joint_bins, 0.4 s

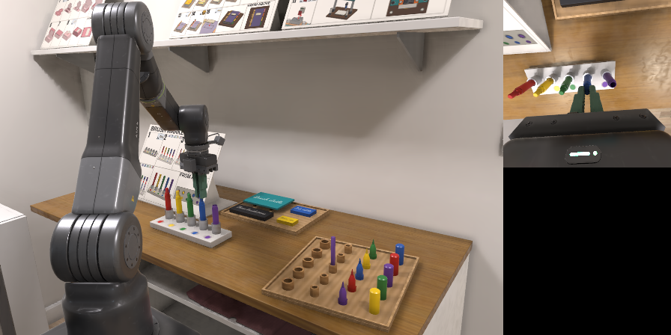R joints -34 39 82 0 59 34, 525 237 134, 0 0 -100, 0 -100 0, 9. Torso joints 480. Base. Camera -267 -615 529, 74 61 -27, 63 -78 -4

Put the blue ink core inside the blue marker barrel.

128 130 129 128 125 128 15 128 128 128 128
